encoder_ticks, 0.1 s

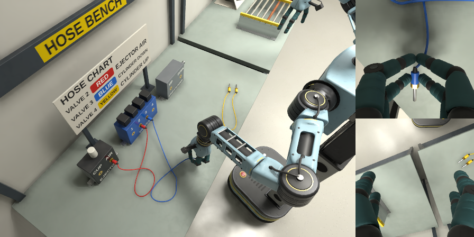R joints 103 46 -69 107 -71 115 157, 404 -177 315, 0 0 -100, 0 100 0, 112, tips 19 -66 131, 19 66 131, -19 66 131, -19 -66 131. L joints 91 124 -104 125 -108 77 -9, 250 536 55, 4 17 -98, 97 -23 0, 0, tips 19 9 128, 19 -6 127, -19 -12 130, -19 13 129. Torso joints 705. Base. Camera 0 843 913, 44 -36 -82, -63 -78 1
3216,2576,1258,3269,1237,3358,3831,112,19,-66,131,19,66,131,-19,66,131,-19,-66,131,3079,3453,863,3465,817,2927,1943,0,19,9,128,19,-6,127,-19,-12,130,-19,13,129,705,0,0,2048

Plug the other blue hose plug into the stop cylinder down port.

3216,2576,1258,3269,1237,3358,3831,112,19,-66,131,19,66,131,-19,66,131,-19,-66,131,3082,3456,880,3468,828,2947,1954,0,19,8,128,19,-5,126,-19,-4,126,-19,5,126,705,0,0,2048
